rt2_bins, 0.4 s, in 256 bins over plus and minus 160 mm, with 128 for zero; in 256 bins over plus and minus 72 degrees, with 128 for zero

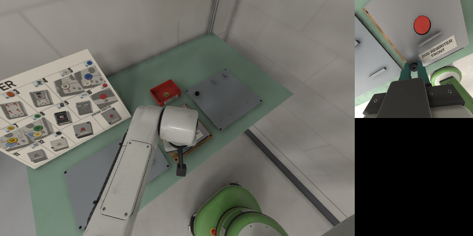R 580 93 58, 0 0 -100, -37 -93 0, 21. Base. Head -34 64. Camera 493 160 542, 36 -25 -90, -57 -82 0

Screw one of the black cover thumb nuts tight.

0 128 128 128 128 128 113 208 128 128 128 128 128
